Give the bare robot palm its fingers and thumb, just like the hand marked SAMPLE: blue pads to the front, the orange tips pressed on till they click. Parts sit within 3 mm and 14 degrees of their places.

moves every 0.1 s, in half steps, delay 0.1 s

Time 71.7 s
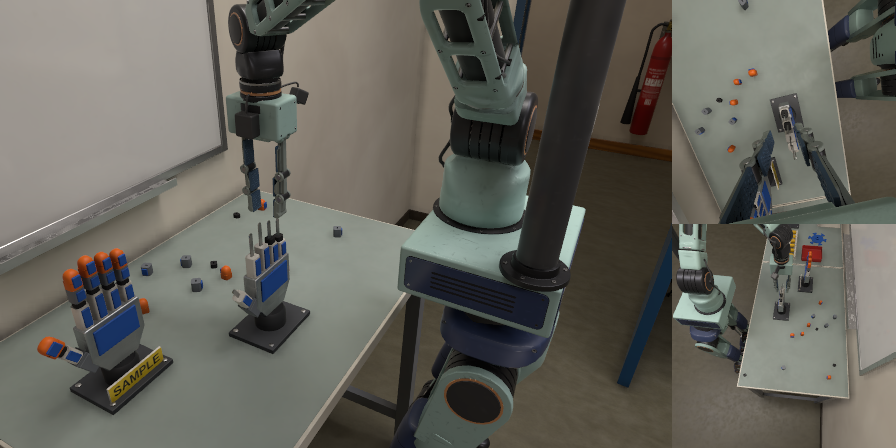C529 R469595451499600500591501459038e518494385

R444552593502464499500e404520572
R439576582503464501500
R438588568503466501500
R435592565503466501500
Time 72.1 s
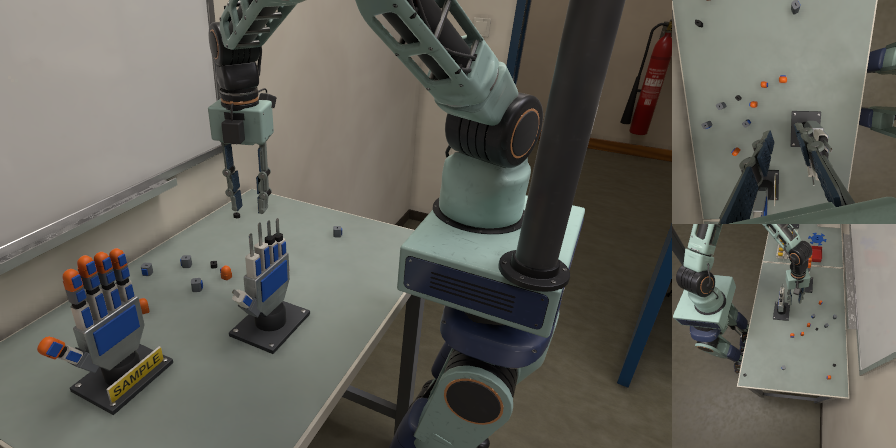C529 R456610469501600501599499484038e497501401

R435592565504466502500e421564558
R436592562504468502500e430570557
R438594561504468502500e438572561
R436594562502468503500e444574567
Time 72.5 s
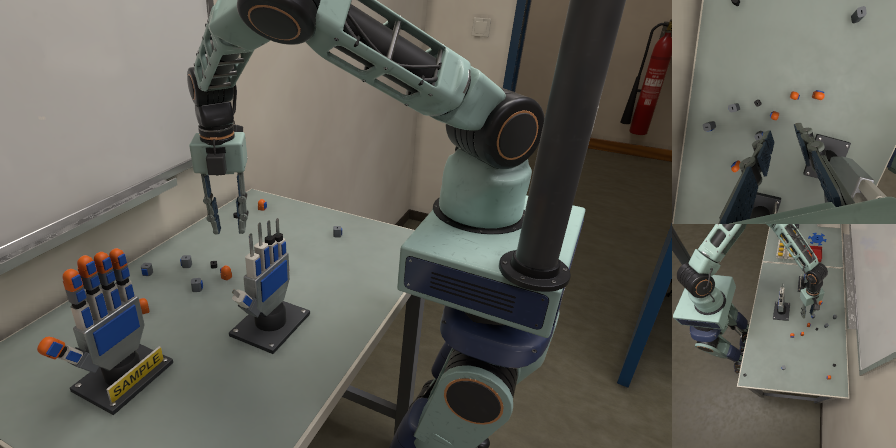C529 R442630482501600504600498509038e481517414

R441586556502470503500e455570562
R450580548502474503500e465566555
R470564530e477550534
R489546512501494504500
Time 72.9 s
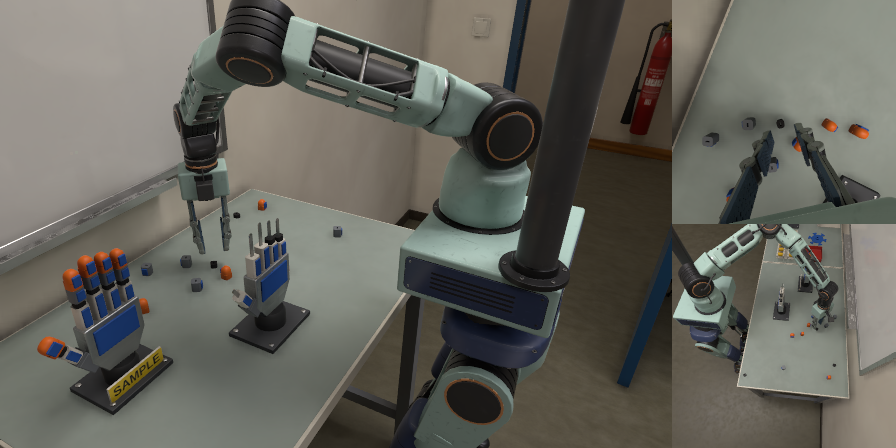C529 R432647493500600504597498526038e473531426

R497524502
hold
hold
hold
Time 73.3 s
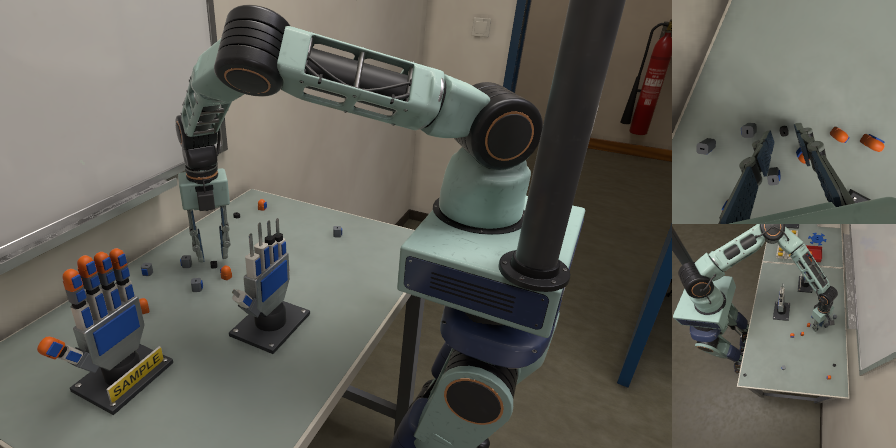C529 R432650493499600504596500527038e472532427

R499510498500498500500
R499522498502496499500
R500526500502496499500
R500520500
